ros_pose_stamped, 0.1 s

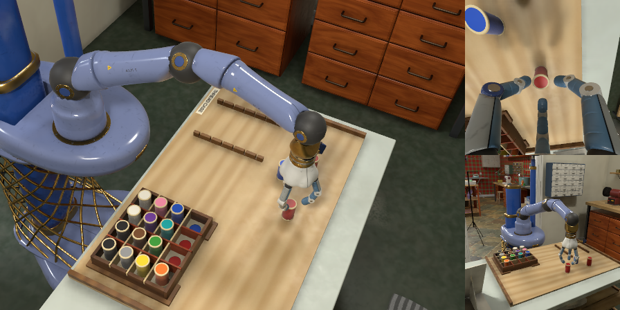R 688 19 91, 0 0 -100, 73 -69 0, 44, tips 0 -30 147, 26 15 147, -26 15 147. Base. Camera 849 -806 1172, -25 61 -75, 90 43 6
pose: {position: {x: 0.6882, y: 0.0188, z: 0.0914}, orientation: {x: 0.918, y: 0.396, z: 0.001, w: 0.001}}
gripper: {position: 0.0438}
thumb: {thumb_x: 0.0000, thumb_y: -0.0299, thumb_z: 0.1469}
index: {index_x: 0.0262, index_y: 0.0150, index_z: 0.1470}
middle: {middle_x: -0.0255, middle_y: 0.0149, middle_z: 0.1466}
base: {forward: 0.0000, left: 0.0000, turn_left: 0.000}

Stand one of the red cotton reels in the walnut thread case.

pose: {position: {x: 0.6870, y: 0.0203, z: 0.0851}, orientation: {x: 0.918, y: 0.397, z: 0.002, w: 0.001}}
gripper: {position: 0.0437}
index: {index_x: 0.0260, index_y: 0.0150, index_z: 0.1470}
middle: {middle_x: -0.0258, middle_y: 0.0152, middle_z: 0.1467}
base: {forward: 0.0000, left: 0.0001, turn_left: 0.000}
